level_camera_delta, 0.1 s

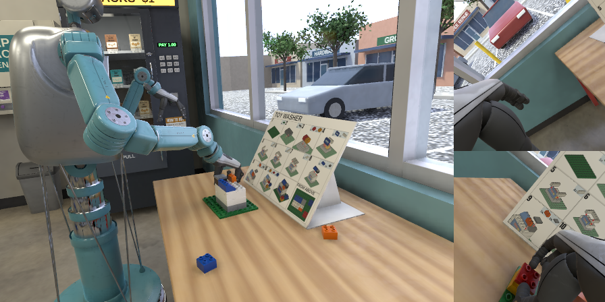R -16 350 922, -5 99 12, 91 -1 41, 16, tips 18 25 107, 18 66 108, 6 45 62. L -261 142 1290, 0 100 0, -88 0 -47, 96, tips 15 12 123, 21 -106 124, 4 -106 125. Base. Camera 385, -2 24 97, 100 7 0

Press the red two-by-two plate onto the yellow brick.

R502505498496499498485t500507497i501491496m500500500 L500500500 B500500500
